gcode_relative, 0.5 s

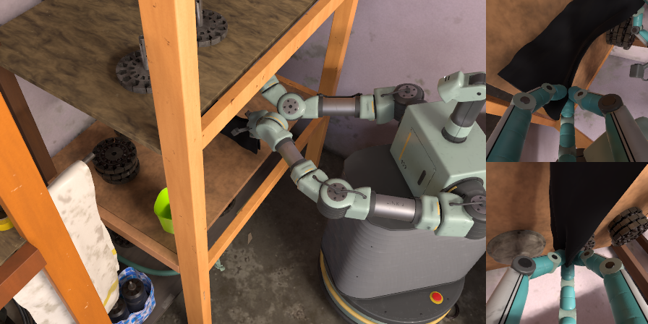R 664 -539 736, 62 3 -78, 69 46 57, 4, tips 0 -7 146, 7 9 147, -9 6 147. L 510 -344 736, 3 -75 -66, 60 -51 61, 3, tips 0 10 147, 10 -3 146, -8 -4 147. Camera 817 760 1920, -15 -61 -77, -98 21 3

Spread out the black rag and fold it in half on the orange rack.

T1 G91 G1 X34.9 Y33.1 Z-42.4 A-2.1 B2.8 C-0.8 S23.0
T2 G91 G1 X30.7 Y30.0 Z-42.0 A3.0 B-1.3 C1.2 S24.2
